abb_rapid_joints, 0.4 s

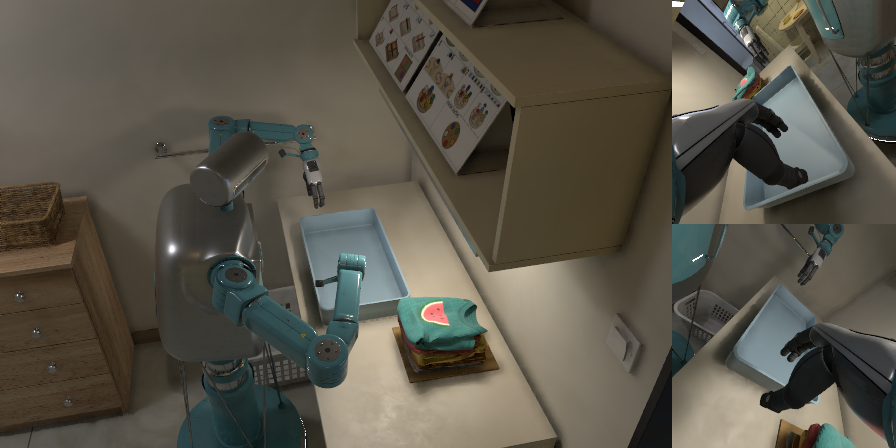R joints 85 56 -73 130 92 -60 -9, 382 -111 169, 1 4 -100, 17 98 4, 66, tips 15 6 124, 21 88 125, 4 88 125. L joints 33 95 -27 109 130 -70 -72, 376 379 170, 1 -4 -100, -17 98 -4, 67, tips 15 -6 124, 22 -88 126, 4 -88 125. Torso joints 264. Base. Camera 132 -1375 1378, 14 79 -60, 98 -20 -3
T_ROB_R: MoveAbsJ [84.5,56.3,-73.4,129.8,92.0,-59.6,-9.5], vmax, fine, tool0;
T_ROB_R: g_MoveTo 66.5;
T_ROB_R: Set_thumb [15.0,6.3,124.2];
T_ROB_R: Set_index [20.8,87.7,125.1];
T_ROB_R: Set_middle [3.7,87.8,125.4];
T_ROB_L: MoveAbsJ [32.5,94.7,-26.8,108.5,130.0,-69.9,-72.1], vmax, fine, tool0;
T_ROB_L: g_MoveTo 66.9;
T_ROB_L: Set_thumb [15.0,-6.0,124.1];
T_ROB_L: Set_index [21.6,-87.8,125.5];
T_ROB_L: Set_middle [4.2,-88.0,125.2];
Set_torso [263.8];
Set_base [0.0,0.0,0.0];

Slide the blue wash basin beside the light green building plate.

T_ROB_R: MoveAbsJ [84.3,59.1,-72.4,132.6,92.4,-59.0,-8.1], vmax, fine, tool0;
T_ROB_R: g_MoveTo 69.7;
T_ROB_R: Set_thumb [15.0,4.7,124.2];
T_ROB_R: Set_index [20.7,88.4,125.1];
T_ROB_R: Set_middle [3.7,89.9,125.4];
T_ROB_L: MoveAbsJ [32.8,100.9,-30.9,111.9,135.7,-64.6,-74.9], vmax, fine, tool0;
T_ROB_L: g_MoveTo 69.9;
T_ROB_L: Set_thumb [15.1,-5.2,124.1];
T_ROB_L: Set_index [21.5,-89.7,125.5];
T_ROB_L: Set_middle [4.3,-88.5,125.2];
Set_base [0.0,-0.2,0.0];
